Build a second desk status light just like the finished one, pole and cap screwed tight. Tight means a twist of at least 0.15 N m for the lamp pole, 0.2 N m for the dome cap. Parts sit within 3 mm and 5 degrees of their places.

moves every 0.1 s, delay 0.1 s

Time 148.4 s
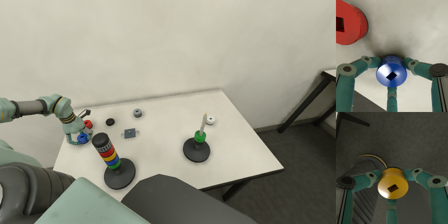C545 R645575240500600501522501402043t500472646i526515646m473516646e638549178 L389657360500600500600500503044t500529646i527485646m474485647e376559303 E528545

L501462499501499499500
L506453501
L509448502500498500500
Rt499518493i482488492m523486489 L514447505500496500500
L517447507499495500500
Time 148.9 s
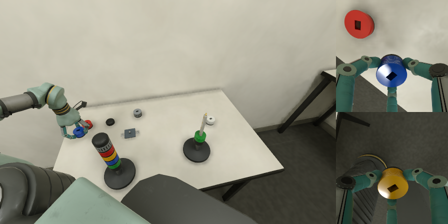C545 R645575240500600501522501402043t500472646i526515646m473516646e638549178 L391641360501600501600499504044t500529646i527485646m474485647e372559296 E528545

L521449507500494500500
L525449507499494500500
L528451506500493500500
L530452507500492500500i477512489m522513489
L531454506500491500500
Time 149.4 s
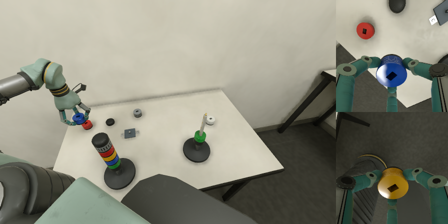C545 R645575240500600501522501402043t500472646i526514646m473516646e638549178 L399620364501600500599499513044t500529646i527485646m474485647e373556298 E528545

L533456505499491500500
L536458503499490500500
L539461501500490500500
L542464499500489500500
L544466497500490500500
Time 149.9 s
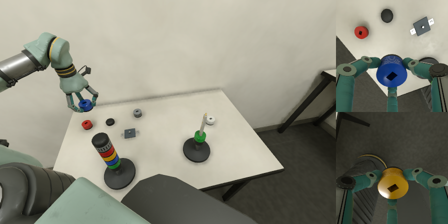C545 R645575240500600501522501402043t500472646i526514646m473516646e638549178 L414601366500600500596499526044t500529646i526485646m474486646e377553306 E528545

L545468496500489500500
L546470495500489500500e521484527
Rt499518493i481490492m522485489 L547472495500489500500
L548474495500489500500
L549477495499488500500
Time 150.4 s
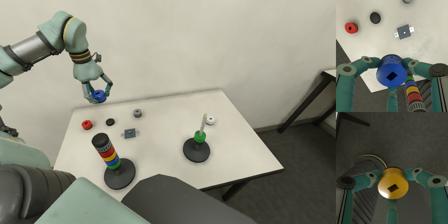C545 R643574239500600501521501402043t500472646i526515646m473516646e637548177 L433587365500600501591500541044t500529646i526485646m474486646e384547317 E528545

L549478495499488499500
L550479495500488499500i478513490m523511489
L551480494500488499500e534483527
L552483493500488500500
L552485492500488500500
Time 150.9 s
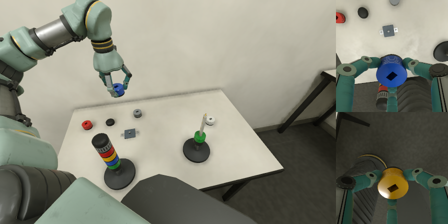C546 R642575237500600501522501402043t500472646i526515646m473516646e636549175 L453579361500600500582500557044t500529646i526485646m474485646e395541327 E528545

L553488491500488500500
L554490491500488499500
L554493491500488499500
L554494492500488499500
L553496490500487500500
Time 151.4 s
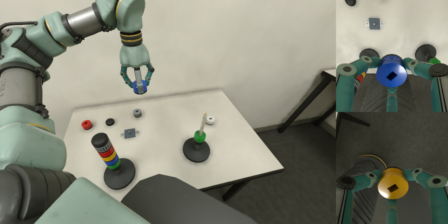C545 R643574239500600501522501402043t500472646i526515646m473516646e636548177 L477573360500600500571500571044t500529646i526485646m474485646e413535340 E528545

L552497489500487500500
L551497488500487499500
L550497487500488499500
L550497485500488499500
L550498484500488500500
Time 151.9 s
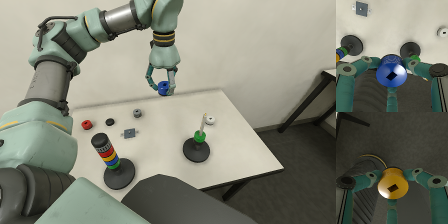C545 R643574239500600501521501402043t500472646i526515646m473516646e636548177 L500572356500600500556500583044t500529646i526485646m474485646e433534348 E528545

L551498484500488500500
L551498485500488500500
L549498485500489499500
L544498485500490499500
L537498486500492499500
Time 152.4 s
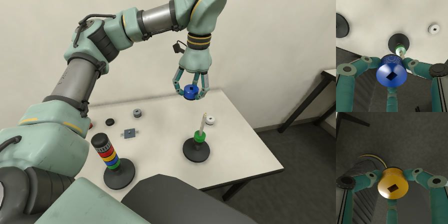C545 R644575240500600501522501402043t500472646i526515646m473516646e637549178 L523573350499600500540500591043t500529646i526485646m474485646e456534350 E528545

L529499488500493499500e534504498
L520499491500495499500
L513500494
hold
L502499499501499500500
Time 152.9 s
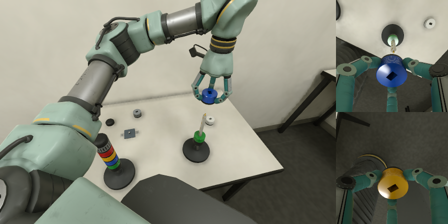C545 R642575236500600501522501402043t500472646i526515646m473516646e635548174 L534572342500600500531500595043t500529646i526485646m474485646e467535347 E528545

hold
hold
hold
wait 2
L497499499
hold
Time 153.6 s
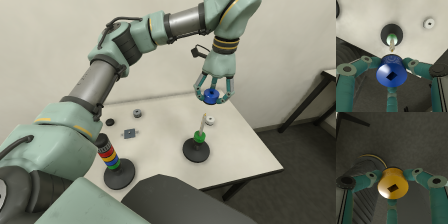C545 R643575236500600501522501402043t500472646i526515646m473516646e636548174 L536573342500600501531499595043t500529646i526485646m474485646e468535347 E528545

hold
L498499500
L498499500
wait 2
L498502500
L498507501
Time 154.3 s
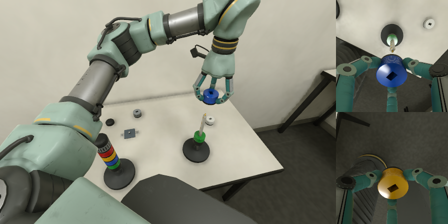C545 R643575236500600501522501402043t500472646i526515646m473516646e636548174 L535573342500600501531499595043t500529646i526485646m474485646e468535347 E528545

L498513501
L498518501
L497521501
L498523501
L498524500
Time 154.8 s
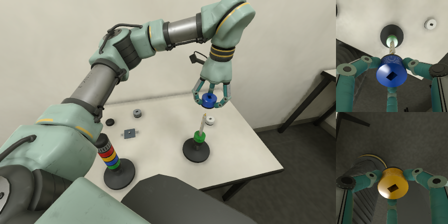C545 R643575236500600501522501402043t500472646i526515646m473516646e636548174 L535579343500600501531499595043t500529646i526485646m474485646e467539348 E528545

L499524499
L499521499
L499517499
L499513500
L499510500
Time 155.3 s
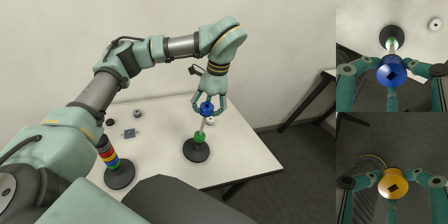C545 R643575236500600501522501402043t500472646i526515646m473516646e636548174 L535589343500600501531499595043t500529646i526485646m474485646e467546348 E528545

L499508500
L498506500
L499506500
L499505499
L499506499
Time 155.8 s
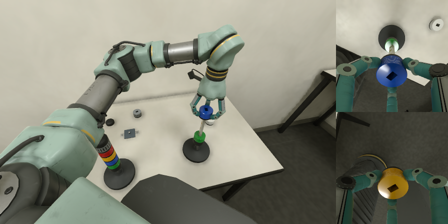C545 R643575236500600501522501402043t500472646i526515646m473516646e636548174 L535593343500600500531500595043t500529646i526485646m474485646e466549349 E528545

L498505499
hold
hold
hold
L499502499
Rt499518493m521485490 L499506499e502509500
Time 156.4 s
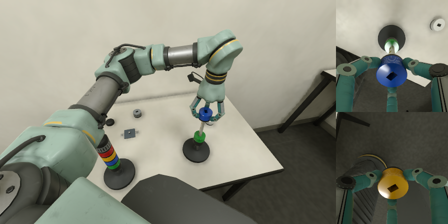C545 R643575236500600501522501402043t500472646i526515646m473516646e636548174 L535595343500600501531499595043t500529646i526485646m474485646e466551349 E528545

L499511500
L499514500
L499516500
L499517500
L498517499
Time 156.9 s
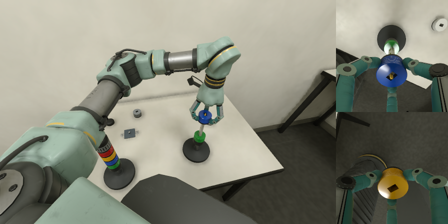C545 R644576240500600501522501402043t500472646i526515646m473516646e637549178 L537601346500600500530500595043t500529646i526485646m474485646e468555351 E528545

L498518499
L498518499
L498518500
L498518500
L498517500
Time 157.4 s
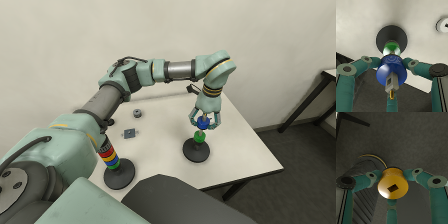C545 R644576240500600501522501402043t500472646i526515646m473516646e637549178 L536609346500600501530499595043t500529646i526485646m474485646e467561351 E528545

L498515499
L499510499
L499505499
hold
hold
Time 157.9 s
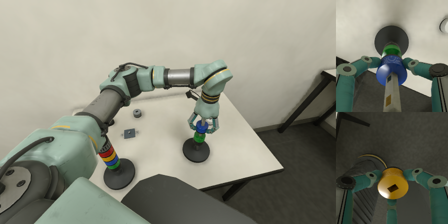C545 R644576240500600501522501402043t500472646i526515646m473516646e637549178 L536615346500600500530500595043t500529646i526485646m474485646e467565351 E528545

hold
Lt500491497i488506496m511506496
Lt500501500i499500500m501500500
Lt500502500i501499500m499499500
L498499499t500503500i502499500m498499500
Lt500503500i503499500m497498500
Lt500507500i506497500m493496500
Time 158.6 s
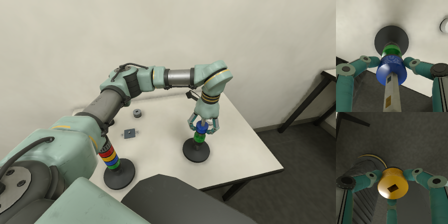C545 R644576240500600501522501402043t500472646i526515646m473516646e637549178 L536615346500600501530499595049t500532646i528484647m472484647e467565351 E528545

Lt500515500i513493500m487492500
L499499500t500514500i511493500
hold
hold
hold
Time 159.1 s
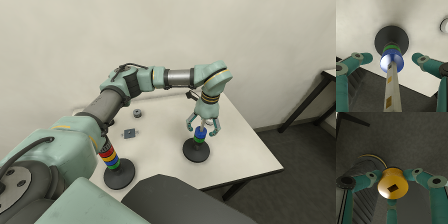C545 R644576240500600501522501402043t500472646i526515646m473516646e637549178 L536615346500600501530499595079t500548646i541477647m459477647e467565351 E528545

hold
hold
Rt499518493i482489492m522486490
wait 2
R496498503500501500500 L498492499
R494498508500502500500 L498484499
R490498516500504500500 L498473499
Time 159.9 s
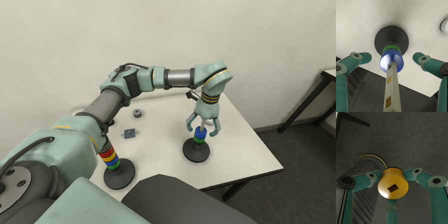C545 R644576240500600501522501402043t500472646i526515646m473516646e637549178 L536615346500600500530500595081t500549646i542476647m459476647e467565351 E528545

R488498522500506500500 L499465499
R484497527500507500500e508495528 L499458500
R482497529500508500500 L498454500
R481496530500508499500e507491530 L496451501e502470500
R481497530500509499500 L492452503499501500500
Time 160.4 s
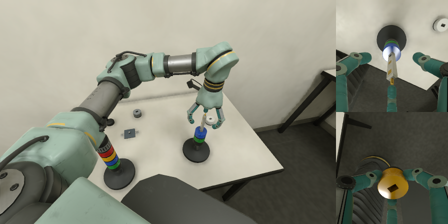C545 R638574246500600500513500401043t500472646i526515646m473516646e638547183 L535600343500600501531499595081t500549646i542476647m459476647e466554349 E528545

R481497529500509500500e505491531 L483459509
R480497529500509500500t499518492m522485489 L473468514499502500500
R479497529500508500500t499518492e504491532 L463479518499503500500
R478497530500508500500t499518492 L457487518500505500500
R478498530500509500500t499517493m521485490e502491533 L453492517500505500500
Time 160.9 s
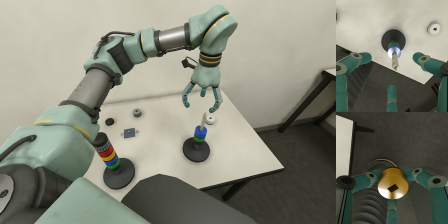C545 R631574262500600500500500400043t500472646i526515646m473516646e642543200 L529584350500600500532500595081t500549646i542476647m459476647e461543352 E528545

R477499529500509500500 L452496514500505500500
R477498528501509500500 L451498513500505500500
R475497528501509500500e499494535 L450497512500505500500
R475498527501509500500 L450498512500505500500
R474498527500509500500 L450498512500505500500
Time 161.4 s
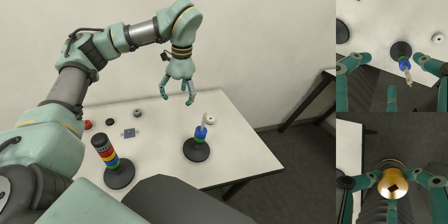C545 R621573274500600500487500401043t500472646i526515646m473516646e642540212 L509581356501600500540500592081t500549646i542476647m459476647e441541350 E528545

R475499527500509500500 L451498512500506500500
R475499527500509500500 L451497511500506501500
R474500526500509500500 L451497511500505501500
R473499525500509500500 L452498511500505500500
R473499524501509500500e491496534 L452498511500505500500
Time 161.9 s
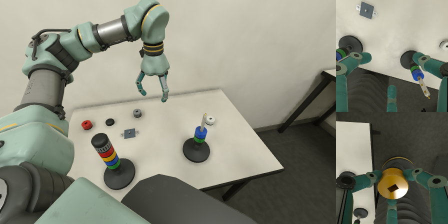C545 R611573285500600500474500404043t500472646i526515646m473516646e640540228 L488581361500600500547500588081t500549646i542476647m459476647e422540345 E528545

R473498524501509500500 L452498511500506500500
R473499524500509500500 L451498511500506500500
R473498524500509500500 L452500512500506500500
R474499524500509500500 L451502512500505500500
R474499524501509500500 L452503513500505500500
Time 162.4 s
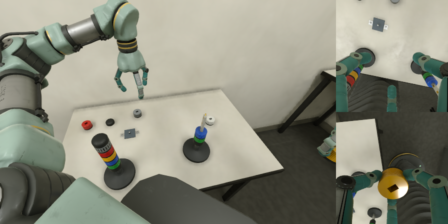C546 R598574294500600500461500408043t500472646i526515646m473516646e635539240 L467581364501600499554500584081t500549646i542476647m459476647e405541335 E528545

R474499524500509500500 L451505513500505501500
R473498523500510500500e483495531 L452508513500505501500
R473498523500510500500 L453511512500505501500
R472499523501510500500 L453513512501505500500
R473500523501509500500 L454514511501506500500
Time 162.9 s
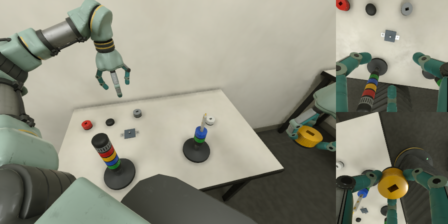C545 R588573306500600500448500414043t500472646i526515646m473516646e629538256 L447584372500600499561501579081t500549646i542476647m459476647e395542328 E528545

R473501523501509500500 L455515511501506500500
R473500522500509500500 L455518510500506500500
R472499522500509500500 L455519510500505500500
R471498522500509500500e477494526 L455520510500505500500
R471498522501509500500 L456521510500505501500
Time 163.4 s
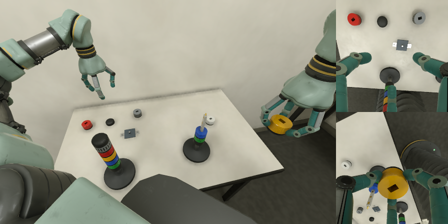C545 R577574316500600500437500422043t500472646i526515646m473516646e621538268 L428591377501600499567500574081t500549646i542476647m459476647e387546321 E528545

R471498521501509500500 L458522509501505501500
R472499520501510500500t499517493m522486489 L459524509501505501500
R473499521500509500500 L460525508501506500500
R473498522500509500500 L460526507500506500500
R472498522500509500500 L462529506500506500500
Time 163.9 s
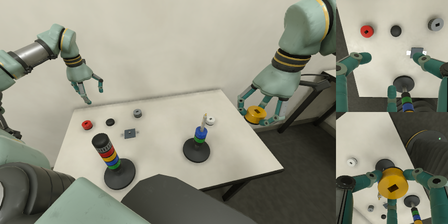C546 R563574324500600500427500432043t500472646i526515646m473516646e610537276 L409602379500600499573500569081t500549646i542476647m459476647e382550314 E528545

R471498521501509500500 L464532506500505500500
R471499520501510500500 L467535506501505500500
R471499520501509500500e470495518 L471537505501505500500
R471500520500509500500 L474540504501504501500
R471499519500509500500 L477541504500504501500
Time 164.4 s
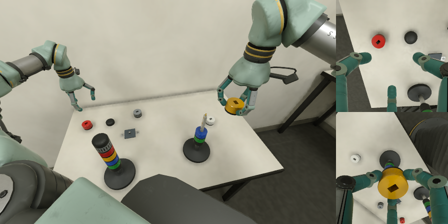C546 R551574333500600500418500443043t500472646i526515646m473516646e597536285 L394616381501600499578500562081t500549646i542476647m459476647e380553312 E528545

R473499518500509500500 L480540503500504500500
R475499516501508500500 L482538502m499500500
R478499513501507500500 L485532500501503500500
R482499510501506500500 L489527500
R488499507 L494519499
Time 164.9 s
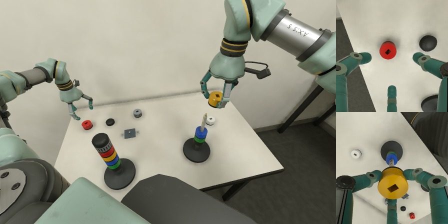C545 R540574343501600500412500453043t500472646i526515646m473516646e585534293 L386632385500600499582500558081t500549646i542476647m458476647e383555317 E528545

R493498505 L497513499
R497498502500501500500
L500502499
hold
L501499500
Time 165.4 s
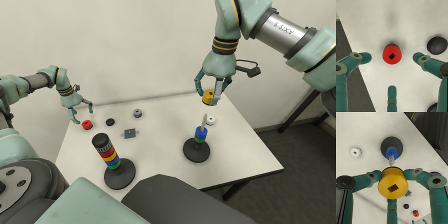C545 R536574345500600500410500457043t500472646i526515646m473516646e581533295 L383638384500600499582500557081t500549646i542476647m458476647e384556317 E528545

hold
R501499499
R501503500
R502507500
R502514500
R503518500
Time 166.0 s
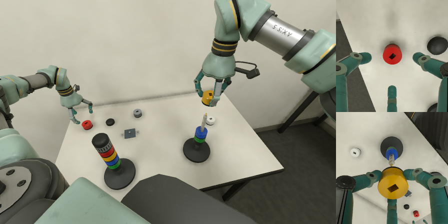C545 R536575345500600500410500457043t500472646i526515646m473516646e581534295 L383638384500600499582500557081t500549646i542476647m458476647e384556317 E528545

R502522500
R502523500
R501522500
R501521500
R501518499
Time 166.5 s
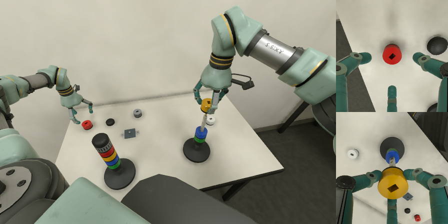C545 R537585346500600500410500457043t500472646i526515646m473516646e583541296 L383638384500600499582500557081t500549646i542476647m458476647e384556317 E528545

R501516499 L501499500500501500500
R501513499
R500511499
R500508499t499517493m521485490
R500507499
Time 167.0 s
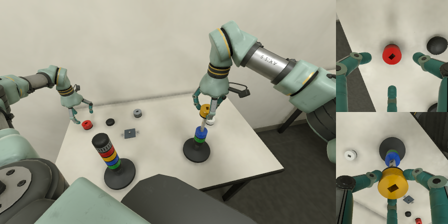C545 R537591345500600500410500457043t500472646i526515646m473516646e584546296 L383638384500600499583500556081t500549646i542476647m458476647e384556317 E528545

R501506499
R501507499
R501506500
R500505500
hold
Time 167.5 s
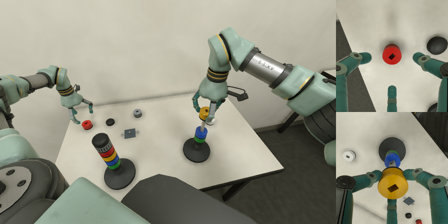C545 R537594345500600500410500457043t500472646i526515646m473516646e584548296 L383638384500600499583500556081t500549646i542476647m458476647e384556318 E528545

hold
hold
R501502499 L501501499
R501505499 L501504498
R501510499 L502509498
R501512500 L502512498501499500500
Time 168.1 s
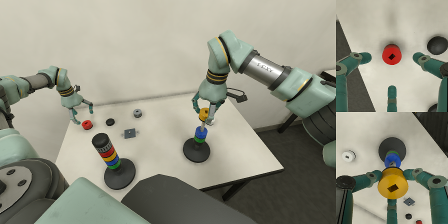C545 R537596346500600500410500457043t500472646i526515646m473516646e584549296 L384639384500600499583500556081t500549646i542476647m458476647e384556317 E528545

R501516499e499516500 L502515498
R501517499 L502517498
R500519499 L502518498
R501519500 L502518498
R501519500 L501518499e508504508
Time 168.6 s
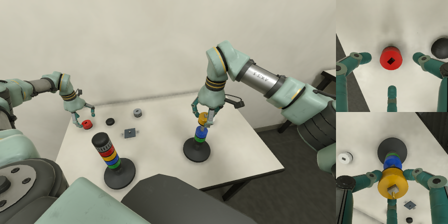C544 R537603346500600500410500457043t500472646i526515646m473516646e585555296 L384645384500600500582500557081t500549646i542476647m458476647e385558318 E528545

R501519499 L500519499
R501518499 L500517499
R501518499 L501516499
R500516499 L501513499
R500512500 L500510499
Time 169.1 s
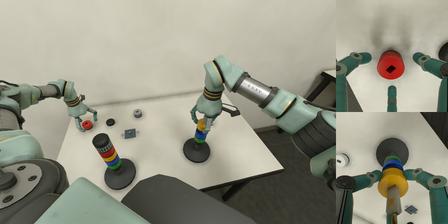C546 R537612343500600500410500457043t500472646i526515646m473516646e584562293 L383654381500600500582500557081t500549646i542476647m458476647e387562319 E528545

R500509500 L500507500
R500505499e499500501 L500504500
R500502499
hold
hold
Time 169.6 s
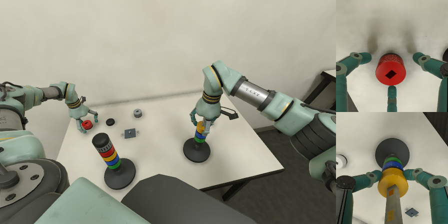C544 R537615346501600500410500457043t500472646i526515646m473516646e585563295 L384656384500600500582500557081t500549646i542476647m458476647e389563322 E528545

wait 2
Rt499509497i490495496m511493496 Lt500495500i496503500m504502500
Rt500499500i499500500m501500500
Rt500499500i501501500m499501500 Lt500495500i496503500m504502500
Rt500498500i502501500m498501500 Lt500495500i495502500m504502500
Rt500497500i503501500m497501500 Lt500495500i495502500m504502500
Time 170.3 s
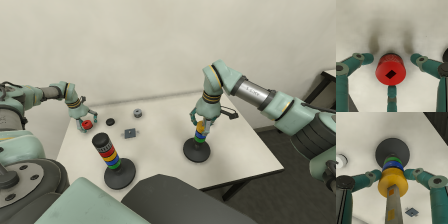C544 R537615346501600500410500457047t500471646i527516646m472517647e585562295 L384656384500600500582500557072t500544646i538478647m461478647e389563322 E528545

Rt500491500i507504500m494503500 Lt500495500i495503500m504502500
Rt500483500i513508500m487507500 Lt500495500i495503500m505503500
Rt500485500m489506500 Lt500495500i495503500
Lt500495500i495503500m505503500
Lt500495500i495503500m505503500
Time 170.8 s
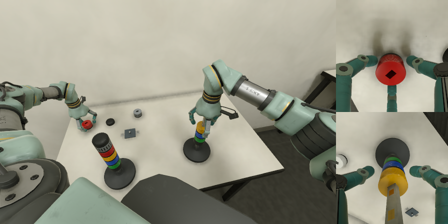C544 R537615346501600500410500457074t500455646i539523647m461523647e585562295 L384656384500600500582500557057t500536647i531482647m467481647e389563322 E528545

Lt500495500i495503500m505503500
Lt500495500i495503500m505503500
Ri501500500 Lt500499500i498501500m501500500
Lt500493498i490506496m509505497
Lt500487495i482510492m517510493
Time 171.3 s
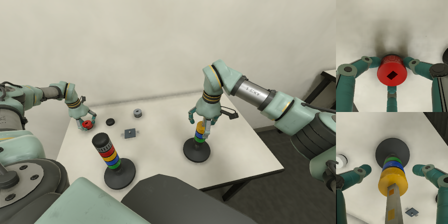C544 R537615346501600500410500457081t500452646i542524646m458524647e585562295 L384656384500600500582500557047t500531647i527484648m472484647e388563322 E528545

Lt500482493i477514488m523513489
Li478513489
Lm522512490
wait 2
R499493499 L501492500
R499486499 L501484501
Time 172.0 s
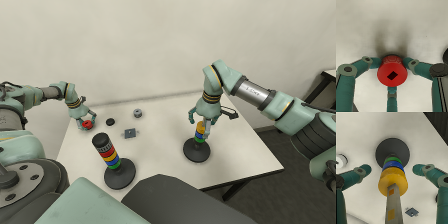C544 R537614346501600500410500457081t500452646i542524646m458524647e585562295 L384656384500600500582500557044t500530646i525485646m473485646e388563322 E528545

R499476499 L501472501
R499469499 L502464501
R500462499 L505456500
R500458499 L509452499500499500500
R501455498 L514450499
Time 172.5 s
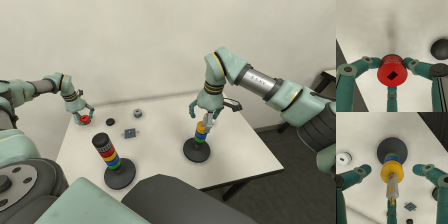C544 R537604345501600500410500457081t500452646i542524646m458524647e585555296 L385643384500600500582500557044t500530646i525485646m473485646e385558319 E528545

R503454497 L518450499499498500500
R507456492500498500500 L521451498499497500500
R512460487500496501500 L523452498
R520472480501492501500 L525453497500497500500
R526485475501488502500 L528455498500497500500
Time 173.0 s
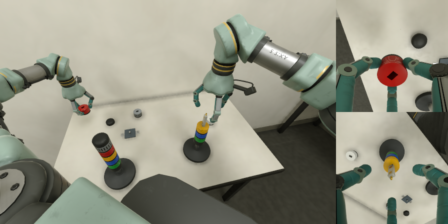C544 R540586343500600500411500455081t500452646i542524646m458524647e587542294 L393623384500600500580500559044t500530646i525485646m473485646e382554315 E528545

R531496472502484502500 L531456498500496500500
R532501472502482502500 L533458498500496500500
R532502473502482502500 L535460497500496500500
R530503475502482502500e525503484 L537462496499495500500e509490512
R528503476503482502500 L540464495499495500500
